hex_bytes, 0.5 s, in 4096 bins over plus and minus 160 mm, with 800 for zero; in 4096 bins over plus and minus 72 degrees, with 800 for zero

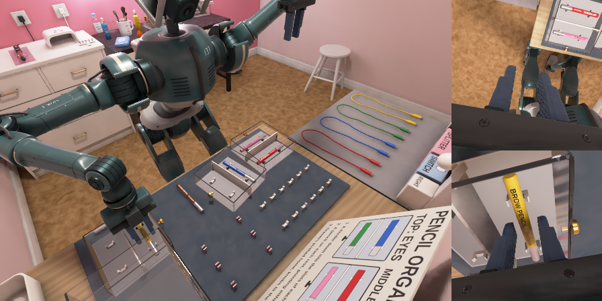R -229 572 277, 17 97 -19, 75 0 66, 28. L 192 244 742, 0 100 0, -76 0 -65, 28. Base. Camera 599, -2 70 71, 100 3 0

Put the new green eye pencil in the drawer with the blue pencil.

7737FF5E8814812874BEA800800800800800800BDA800800800
